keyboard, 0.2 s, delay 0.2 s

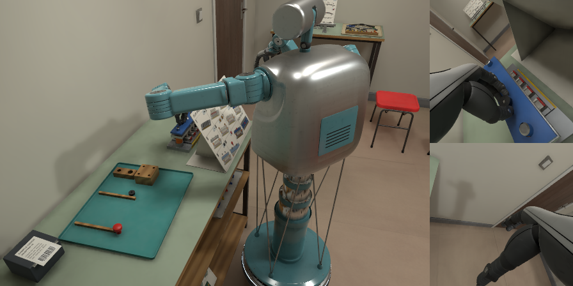R 234 656 1623, 0 100 0, -50 0 86, 96, tips 15 -12 123, 21 106 124, 4 106 125. L -183 778 1324, 0 100 0, -39 0 -92, 19, tips 16 -29 124, 23 -63 125, 6 -63 125. Base. Camera 898, -2 57 82, 100 3 0

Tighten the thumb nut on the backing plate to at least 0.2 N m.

L> f1 e10 x18 thumb -1 2 2 index 0 1 0 middle 0 1 -1
